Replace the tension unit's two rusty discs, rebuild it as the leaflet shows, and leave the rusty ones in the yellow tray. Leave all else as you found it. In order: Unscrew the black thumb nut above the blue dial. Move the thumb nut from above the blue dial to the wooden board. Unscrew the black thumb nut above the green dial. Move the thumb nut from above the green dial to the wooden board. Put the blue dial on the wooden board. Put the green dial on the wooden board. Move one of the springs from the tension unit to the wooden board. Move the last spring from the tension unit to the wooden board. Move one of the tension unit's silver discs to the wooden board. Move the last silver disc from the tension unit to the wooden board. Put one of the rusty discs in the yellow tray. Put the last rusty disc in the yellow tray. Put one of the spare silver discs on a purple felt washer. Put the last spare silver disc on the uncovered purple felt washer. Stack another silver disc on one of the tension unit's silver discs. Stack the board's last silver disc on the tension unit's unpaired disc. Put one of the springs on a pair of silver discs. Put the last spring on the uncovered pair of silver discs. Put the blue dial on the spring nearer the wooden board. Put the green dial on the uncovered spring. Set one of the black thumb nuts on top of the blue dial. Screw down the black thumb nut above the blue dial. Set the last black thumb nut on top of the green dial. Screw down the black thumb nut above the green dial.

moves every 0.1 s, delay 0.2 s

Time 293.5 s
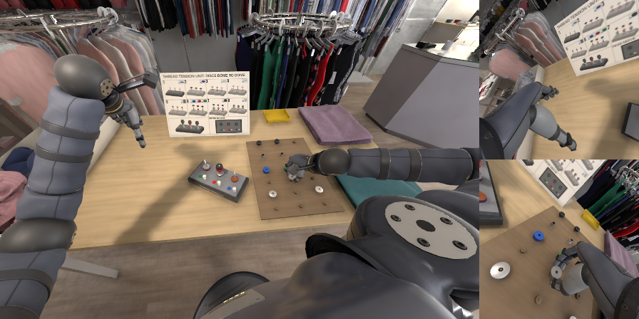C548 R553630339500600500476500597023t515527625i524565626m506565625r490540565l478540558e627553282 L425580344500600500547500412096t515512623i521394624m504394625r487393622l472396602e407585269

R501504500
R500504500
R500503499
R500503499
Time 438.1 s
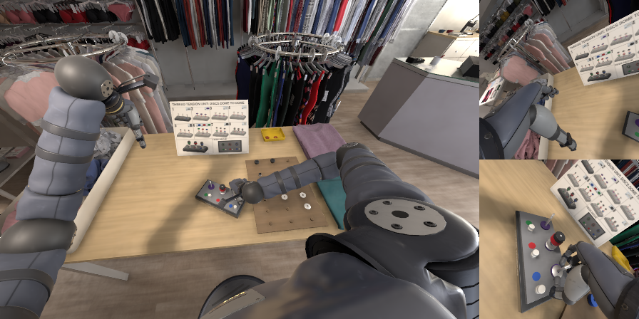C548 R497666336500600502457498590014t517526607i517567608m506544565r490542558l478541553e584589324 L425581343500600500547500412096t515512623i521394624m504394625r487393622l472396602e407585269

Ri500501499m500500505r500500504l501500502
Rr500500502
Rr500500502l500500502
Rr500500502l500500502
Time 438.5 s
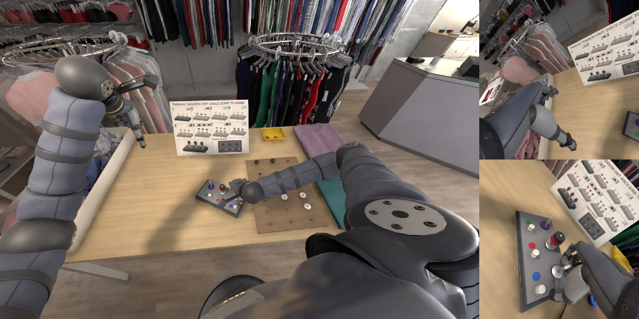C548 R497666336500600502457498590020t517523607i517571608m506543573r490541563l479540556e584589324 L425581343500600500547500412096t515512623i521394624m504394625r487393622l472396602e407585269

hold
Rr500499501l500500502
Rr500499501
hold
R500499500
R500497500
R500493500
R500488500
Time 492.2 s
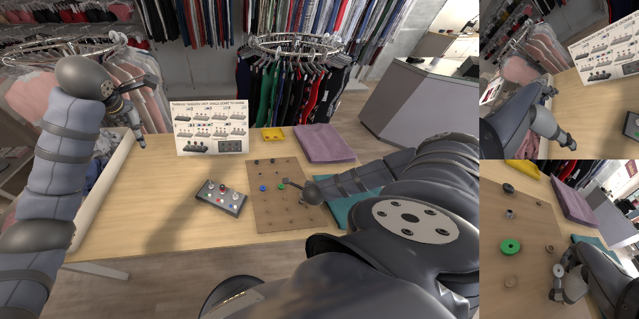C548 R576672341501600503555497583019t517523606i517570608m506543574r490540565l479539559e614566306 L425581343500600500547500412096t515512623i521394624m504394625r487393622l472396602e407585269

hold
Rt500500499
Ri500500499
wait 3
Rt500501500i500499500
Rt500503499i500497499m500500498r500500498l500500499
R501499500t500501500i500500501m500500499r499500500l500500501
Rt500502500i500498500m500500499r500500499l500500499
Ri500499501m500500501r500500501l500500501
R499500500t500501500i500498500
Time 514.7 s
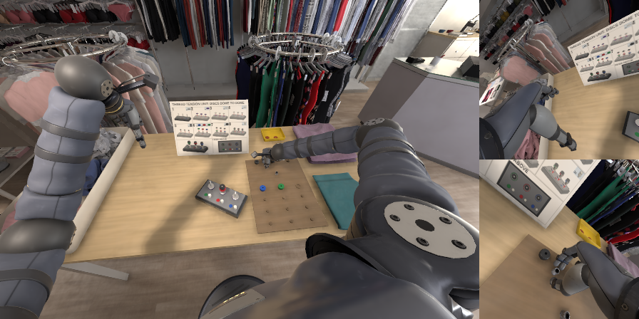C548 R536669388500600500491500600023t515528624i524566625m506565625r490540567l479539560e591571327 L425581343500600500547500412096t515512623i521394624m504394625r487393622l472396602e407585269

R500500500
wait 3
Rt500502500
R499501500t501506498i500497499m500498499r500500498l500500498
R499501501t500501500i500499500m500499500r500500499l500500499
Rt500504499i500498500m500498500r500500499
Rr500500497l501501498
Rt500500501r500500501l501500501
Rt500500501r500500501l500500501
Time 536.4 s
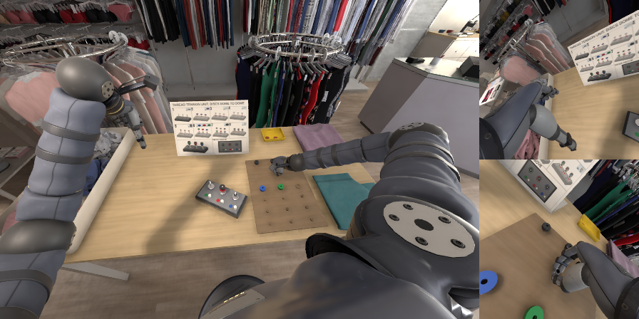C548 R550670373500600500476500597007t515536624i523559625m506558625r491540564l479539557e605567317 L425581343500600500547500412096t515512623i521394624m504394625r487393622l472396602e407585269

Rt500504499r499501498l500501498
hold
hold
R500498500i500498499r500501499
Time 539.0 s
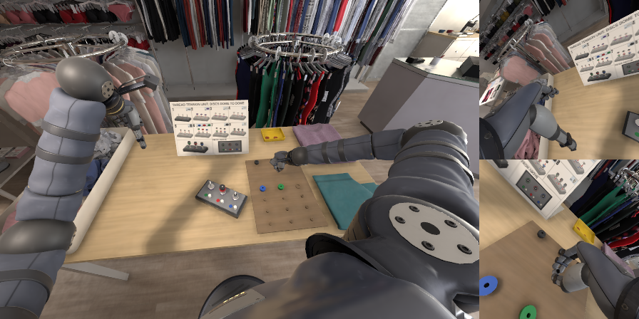C548 R549660373500600500476500597007t515536624i524558625m506558625r490541560l479540554e609563313 L425581343500600500547500412096t515512623i521394624m504394625r487393622l472396602e407585269

R464491492e484499516
R461490490e481499518
R460489490e479500518
R460490489
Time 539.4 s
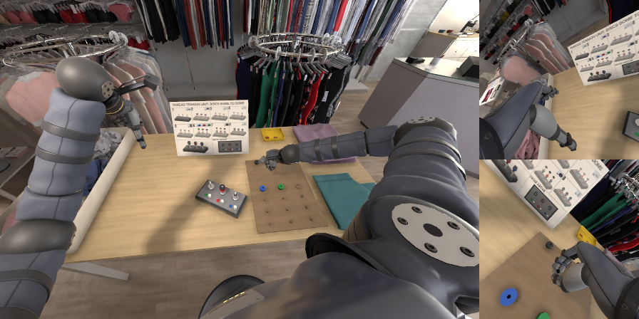C548 R536654370500600500476500597007t515536624i524558625m506558625r490541560l479540554e604563318 L425581343500600500547500412096t515512623i521394624m504394625r487393622l472396602e407585269

R459490491
R459490491
R459490492
R460491492e468499517
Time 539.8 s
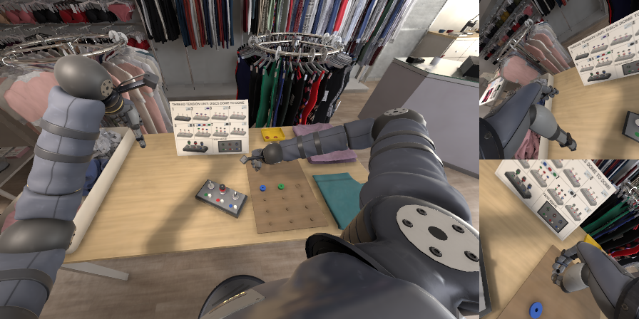C548 R519649366500600500476500597007t515536624i524558625m506558625r490541560l479540554e594563326 L425580343500600500547500412096t515512623i521394624m504394625r487393622l472396602e407585269

R460491490e467498516
R460491487e466500514
R461493486e465502512
R462497486e465502511
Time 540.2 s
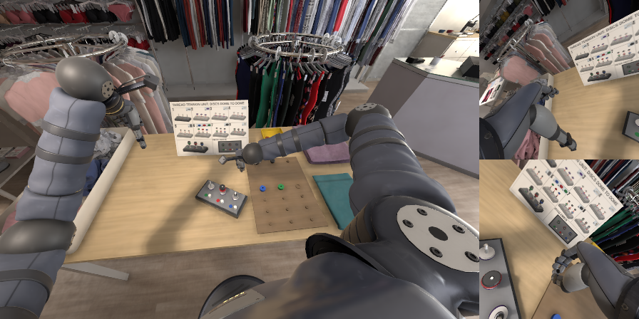C548 R501646362500600500476500597007t515536624i524558625m506558625r490541560l479540554e580563333 L425581343500600500547500412096t515512623i521394624m504394625r487393622l472396602e407585268

R464499487
R466500489t501504499
R470501489
R474502489
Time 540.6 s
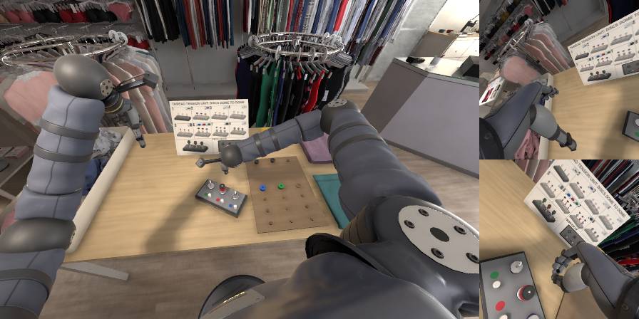C548 R484643356500600500476500597007t515536624i524558625m506558625r490541560l479540554e565564338 L425580343500600500547500412096t515512623i521394624m504394625r487393622l472396602e407584269

R480501491
R485503493e483502500
R489505495e487501500
R492506497
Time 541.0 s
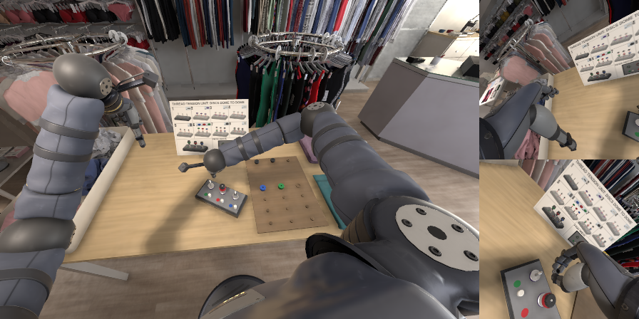C548 R472643351500600500476500597006t516537624i524558625m506558625r490541560l479540554e553566339 L425580343500600500547500412096t515512623i521394624m504394625r487393622l472396602e407584269

R496506498
R498505499
R500506499
R501505500
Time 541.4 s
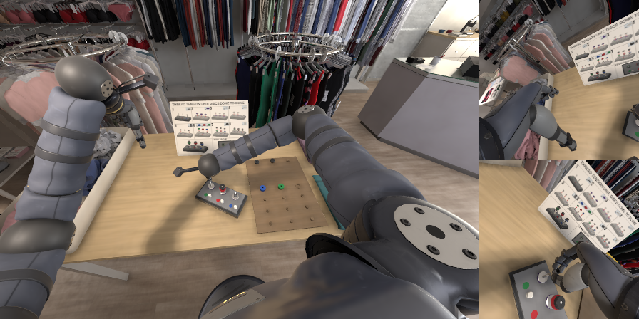C548 R468647350500600500476500597006t516537624i524558625m506558625r490541560l479540554e549568339 L425581343500600500547500412096t515512623i521394624m504394625r487393622l472396602e407585269

R500502500
hold
hold
hold
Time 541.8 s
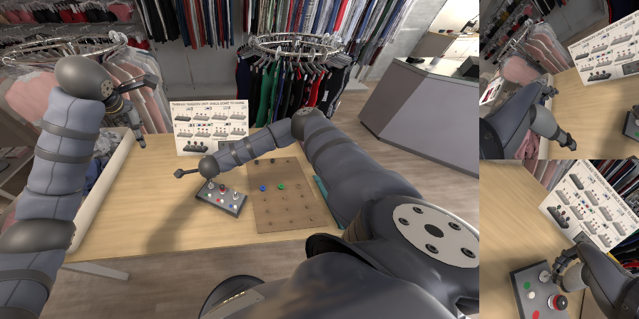C548 R468649350500600500476500597006t516537624i524558625m506558625r490541560l479540554e548570339 L425581343500600500547500412096t515512623i521394624m504394625r487393622l472396602e407585269

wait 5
R500501498
R499501497501500501500
R499501497
R499501497501500501500
hold
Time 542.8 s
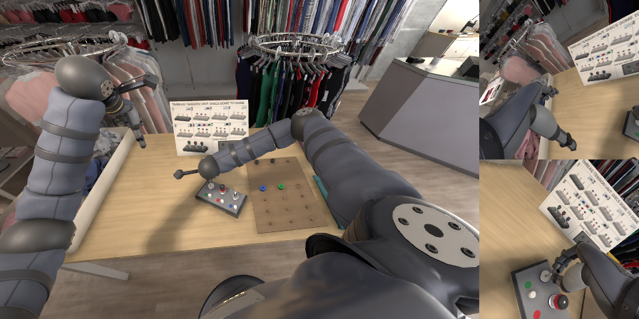C548 R468649349499600501476499597006t516537624i524558625m506558625r490541560l479540554e548570338 L425581343500600500547500412096t515512623i521394624m504394625r487393622l472396602e407585269

hold
hold
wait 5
R501500500501500500500
R502500500
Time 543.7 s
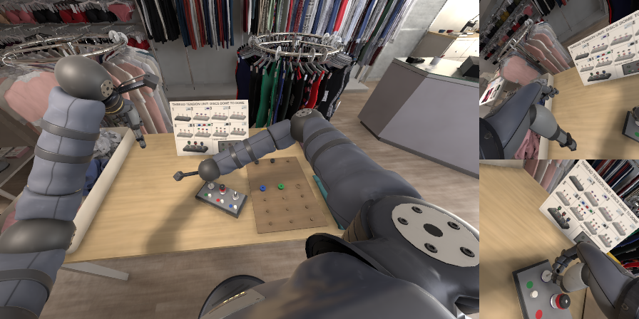C548 R468649348498600501476498597006t516537624i524558625m506558625r490541560l479540554e548571338 L425581343500600500547500412096t515512623i521394624m504394625r487393622l472396602e407585269

R502500500502500499500
hold
R500499500501500500500
hold
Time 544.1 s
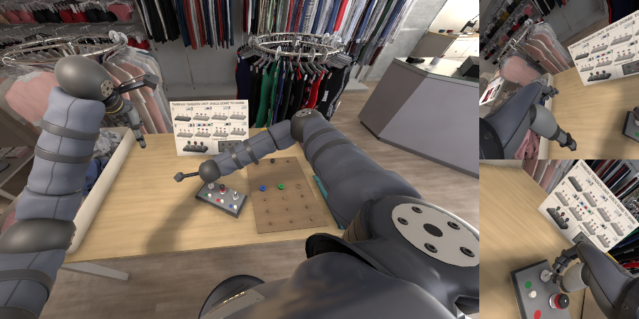C548 R468649349499600504476496597006t516537624i524558625m506558625r490541560l479540554e548571338 L425581343500600500547500412096t515512623i521394624m504394625r487393622l472396602e407585269

R501500500
hold
hold
hold
hold
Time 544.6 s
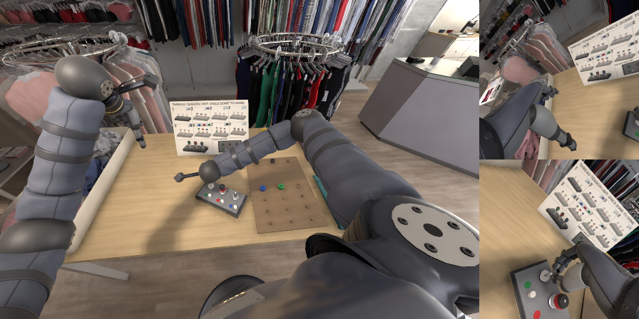C548 R469649349499600504476496597006t516537624i524558625m506558625r490541560l479540554e548571338 L425581343500600500547500412096t515512623i521394624m504394625r487393622l472396602e407585269

hold
hold
hold
hold
R499500500
R498500500
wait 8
R500501500
R500502499
R500503499
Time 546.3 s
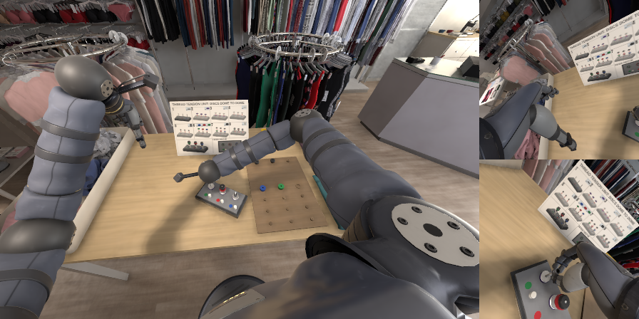C548 R468649349499600504476496597006t516537624i524558625m506558625r490541560l479540554e548571338 L425581343500600500547500412096t515512623i521394624m504394625r487393622l472396602e407585269

R500503500
R500503500
R500503500
R500502500
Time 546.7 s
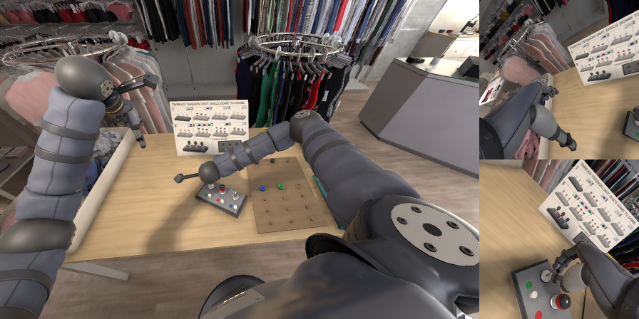C548 R468650349499600504476496597006t516537624i524558625m506558625r490541560l479540554e548572338 L425581343500600500547500412096t515512623i521394624m504394625r487393622l472396602e407585269

hold
hold
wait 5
R500502500
R501504500
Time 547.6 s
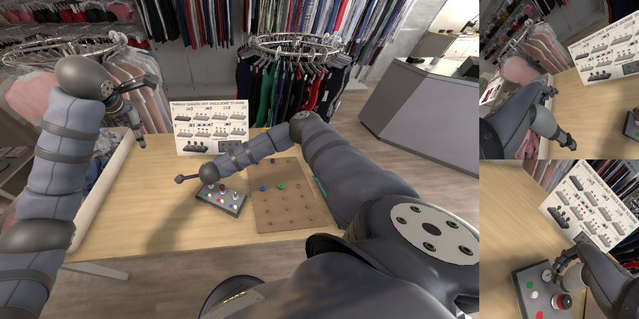C548 R468651349499600504476496597006t516537624i524558625m506558625r490541560l479540554e548572338 L425581343500600500547500412096t515512623i521394624m504394625r487393622l472396602e407585269

R501506499
R500507499
R499508499e497502500
R500508500e497501500
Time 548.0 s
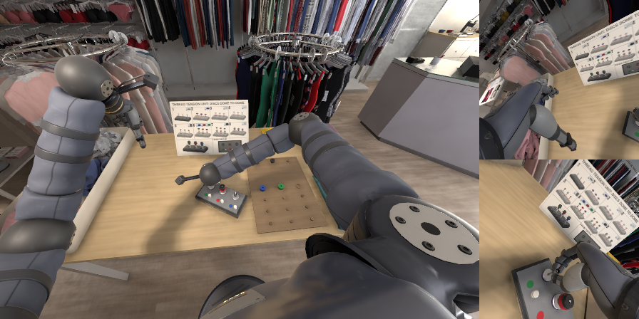C548 R468653349499600504476496597006t516537624i524558625m506558625r490541560l479540554e548573338 L425581343500600500547500412096t515512623i521394624m504394625r487393622l472396602e407585269

R500507501
R500507501
R500506500
R500504500
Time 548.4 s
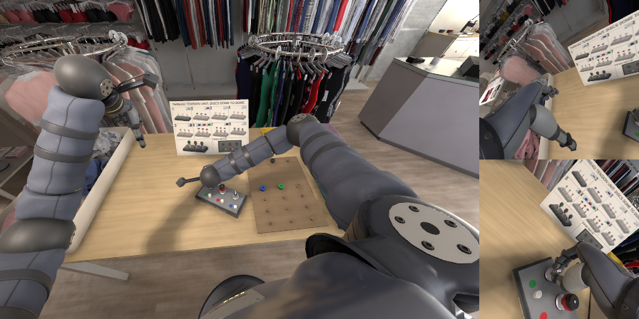C548 R468656349499600504476496597006t516537624i524558625m506558625r490541560l479540554e546574338 L425580343500600500547500412096t515512623i521394624m504394625r487393622l472396602e407585269

R500502500
R500502500
hold
hold
